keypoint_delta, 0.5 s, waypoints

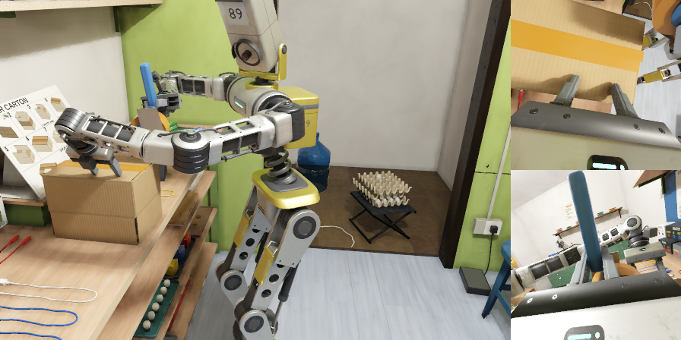R -285 287 1175, -4 -19 -98, -99 12 1, 22. L -406 456 1083, 10 81 57, 99 -1 -17, 60. Base. Camera 675, 1 38 92, 100 -1 0

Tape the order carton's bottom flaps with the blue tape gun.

R460489555468520497514524497 L499508500507501497498503499 B500500500
